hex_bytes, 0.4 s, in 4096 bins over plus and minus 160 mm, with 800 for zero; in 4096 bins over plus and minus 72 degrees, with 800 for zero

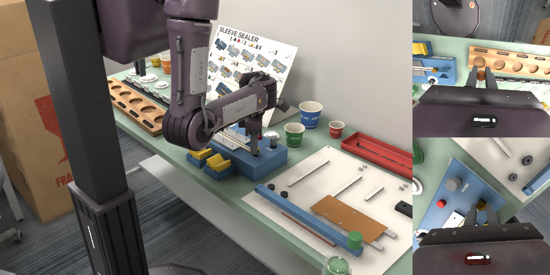R 105 697 1068, 0 100 -1, -12 -1 -99, 21. L -256 549 1349, 0 100 -1, -64 0 77, 17. Base. Camera 779, -3 52 85, 100 6 0

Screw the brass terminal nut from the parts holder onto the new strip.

8087E88038077FBAE4FFF800800800800800800FFE800800800
